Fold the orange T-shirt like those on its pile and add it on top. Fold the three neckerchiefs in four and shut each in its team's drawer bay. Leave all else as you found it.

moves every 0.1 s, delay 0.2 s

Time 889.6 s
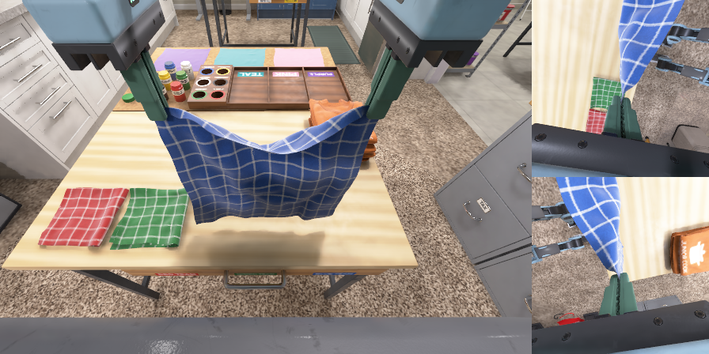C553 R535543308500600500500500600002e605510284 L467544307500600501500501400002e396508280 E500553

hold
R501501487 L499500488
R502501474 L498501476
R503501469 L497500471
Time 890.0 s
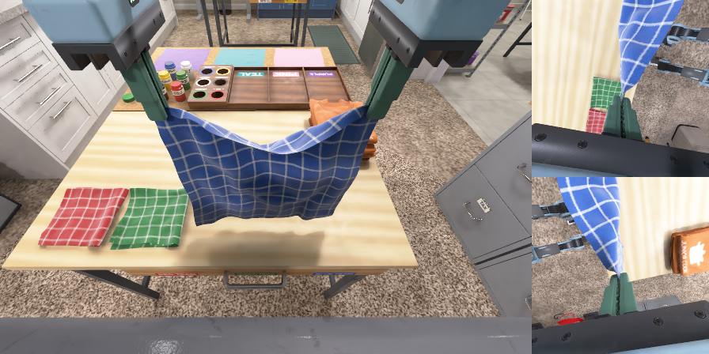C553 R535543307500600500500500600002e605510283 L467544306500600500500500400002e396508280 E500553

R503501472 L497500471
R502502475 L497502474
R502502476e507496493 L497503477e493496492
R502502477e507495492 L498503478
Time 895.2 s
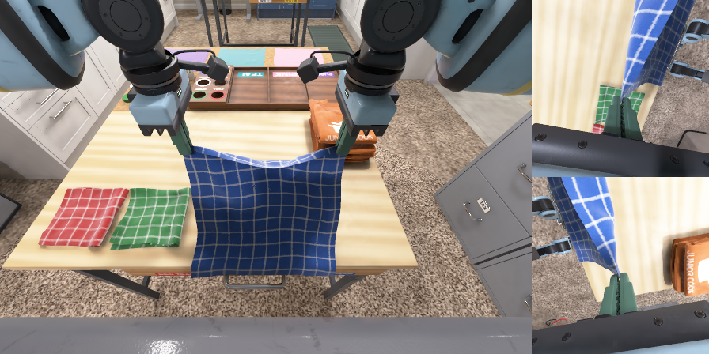C553 R536576324501600499499501600002e604528290 L463576323500600500501500400002e396525287 E500553

R501518527e490506506 L499517528e506501503
R500516526 L499517526e511509508
R500516526 L499517526e512512509
R501518526 L500520526
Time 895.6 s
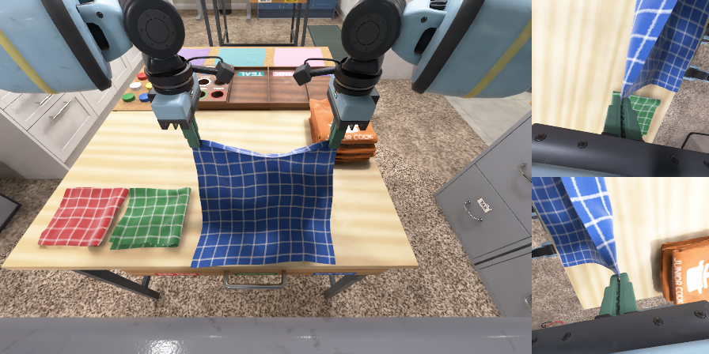C553 R536584336500600500499500600002e599532293 L463583336501600500501500400002e401528290 E500553

R501514528e486506506 L501517527
R501516527e484505506 L500518526
R501516524501500500500 L498517524
R500510515 L498511515
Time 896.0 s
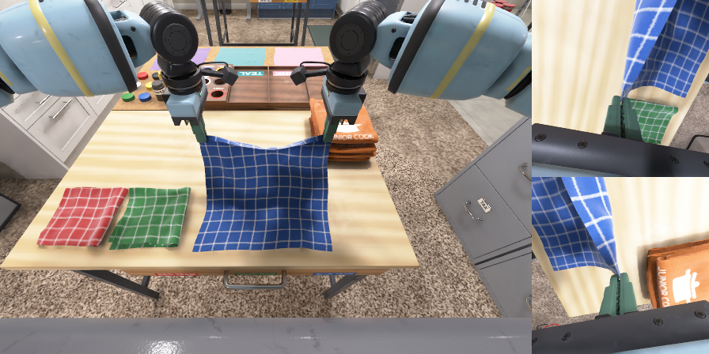C553 R536590348500600499499501600002e592535296 L463591347500600500501500400002e408532294 E500553

hold
L500499500
hold
hold
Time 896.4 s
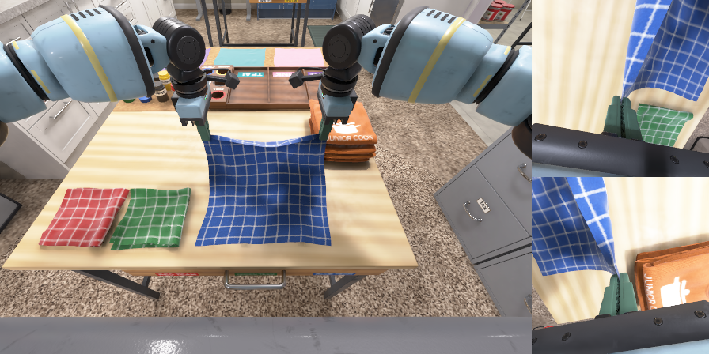C553 R536595353500600500499500600002e590537297 L462595352500600500501500400002e410535295 E500553

hold
hold
R500501491501500500500 L500501491501500500500
R499502482502500500500 L499502482502500500500
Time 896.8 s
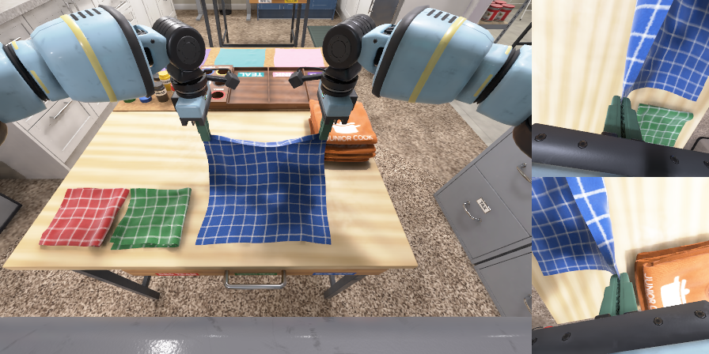C553 R536595353500600500499500600002e590537297 L462595352500600500501500400002e410535295 E500553

R499503479502500500500 L498503478503500500500
R498505478502500501500 L498504477
R499507478 L499505476502500500500
R500508477501500500500 L500506476502500500500
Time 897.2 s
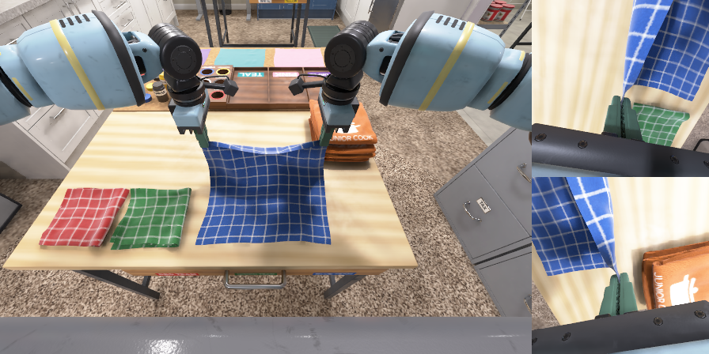C553 R536596346500600504499496600002e596537295 L462596345500600503501503400002e403535292 E500553

R499508475502500500500e513499494 L500507475502500500500
R499509473503500500500 L499509474502500500500e487500493
R500509472503500500500 L499511473503500500500
R501510472502500500500 L500512472503500500500
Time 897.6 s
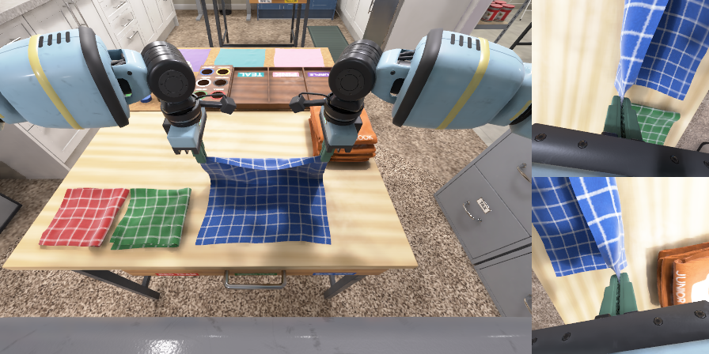C553 R536599335500600507499493600002e603537292 L462599334500600507501507400002e396535288 E500553

R501513472502500500500 L501514471502500500500
R500514473502500500500 L501512472502500500500
R500514474502500500500 L501513474502500500500
R500514476502500500500 L500514476502500500500
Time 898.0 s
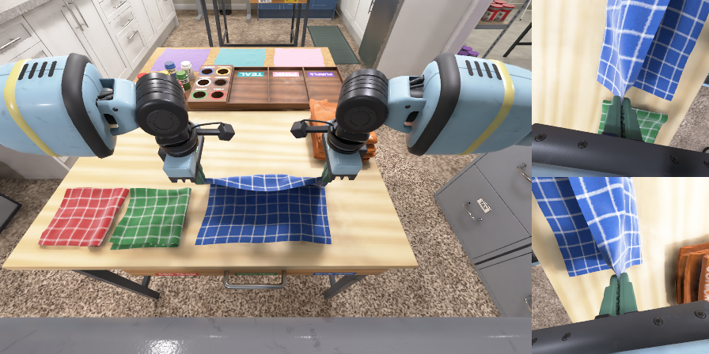C553 R536604323500599511499489599002e608540289 L462604321500599511501511401002e391537285 E500553

R500515479 L500514479e495504497
R500516481 L501514481e498503499
R499516483500500500500e501505499 L501515482500500500500
R499516484 L500517483
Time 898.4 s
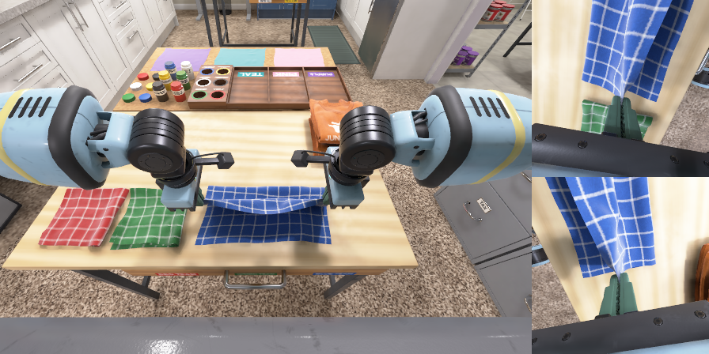C553 R536610313500599514499486599002e610543288 L462610311500599514501514401002e389539284 E500553

R500515485 L500517485
R501516486500500500500 L501518487
R500515490 L501516491
R499515492 L500514494
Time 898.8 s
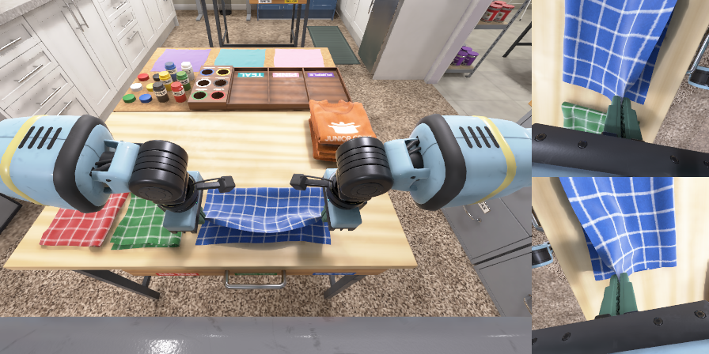C553 R536617307500599513499487599002e611546288 L462617305500599514501514401002e389542284 E500553

R499513495499500500500 L500512497499500500500
R499511497497500500500 L500510499497500500500
R500509499497500500500 L500509499496500500500
R500507499497500500500 L500508499497500500500
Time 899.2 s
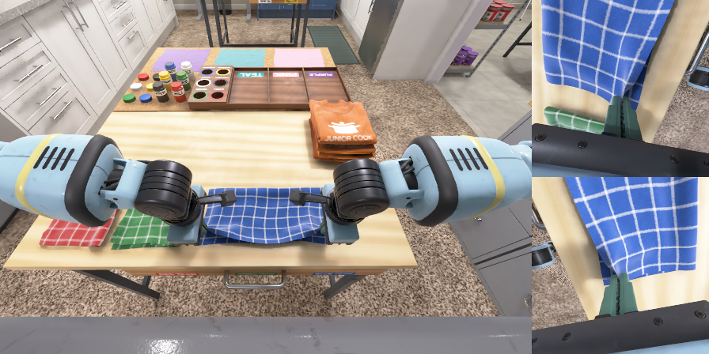C553 R536624303500599513499487599002e610551287 L462624302500599513501513401002e390547285 E500553

R500504499498500500500
hold
hold
R500503501497500500500 L499502501497500500500
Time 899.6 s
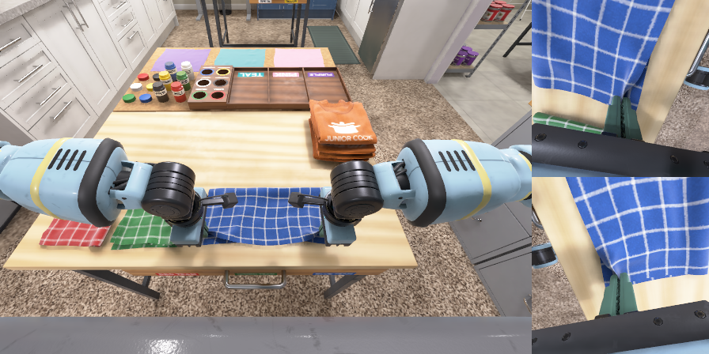C553 R536626303500600509499491600002e610552287 L462627302500600509501509400002e390548285 E500553

R500505501494500500500 L499505501494500500500
R500505501493500500500 L499505500493500500500
R500503500494500500514 L499503500493500500506
R500502500496500500506
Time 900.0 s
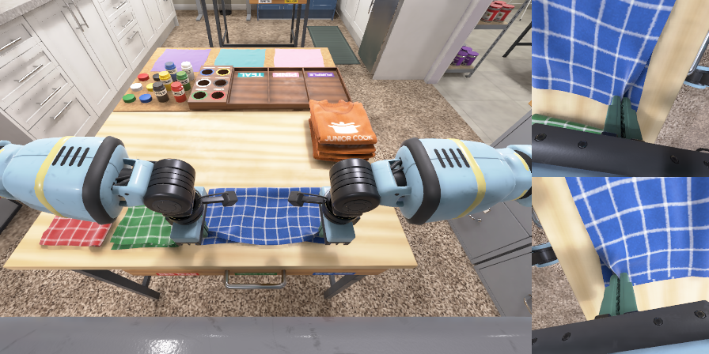C553 R536628303500600503499497600002e609552288 L462628302500600503501503400002e391549285 E500553

R500501500 L500501500
hold
R500501499500500500508 L500501499500500500507
R500501498 L499501499
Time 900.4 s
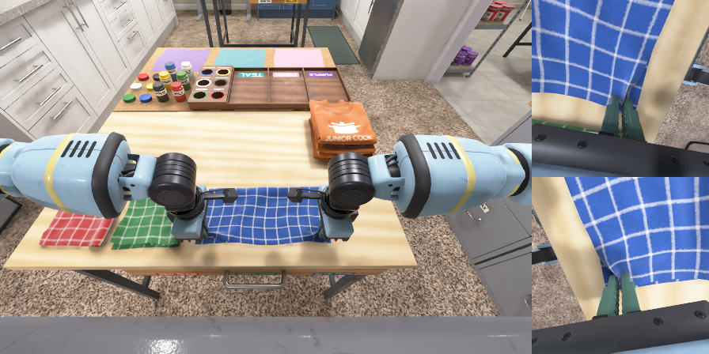C553 R536628303500600498499502600006e608553288 L462628302500600499501499400007e391549285 E500553

R500501498500500500514 L499501498500500500507
R500501497 L499501497
R500501496500500500507 L499501496500500500507
R500501496 L500501496
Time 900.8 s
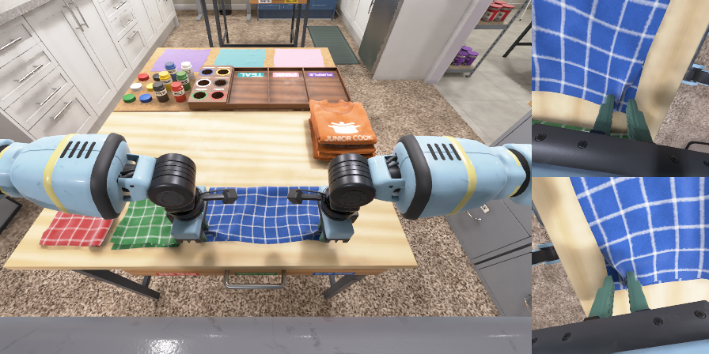C553 R536628302500600499499501600021e608553288 L462628301500600499501499400021e391549285 E500553

R500501496499500500507 L500501497500500500507
R500501494e500497501 L500501495
R500501494500500500507 L500501495499500500507
R500500494 L500501494
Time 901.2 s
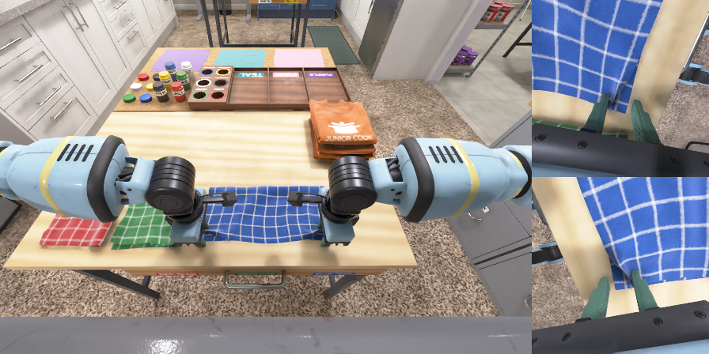C553 R536628300500600498499502600035e609552288 L462628300500600499501499400035e390549285 E500553

R501500495 L500502495
R500499495 L499500495500500500500
R500497495501500500500 L499497495501500500500
R500494495 L500494495
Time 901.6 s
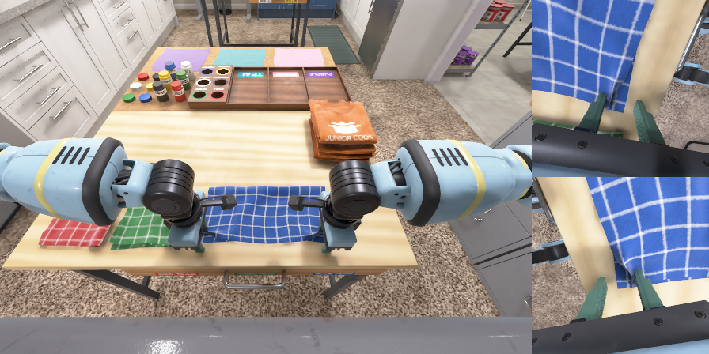C553 R536628298500600499499501600042e609552288 L462628298500600499501499400042e390549284 E500553

R501492495501500500500 L502492494501500500500e500493501
R501490493 L502491492
R500488490 L501489490
R500487491 L500487490
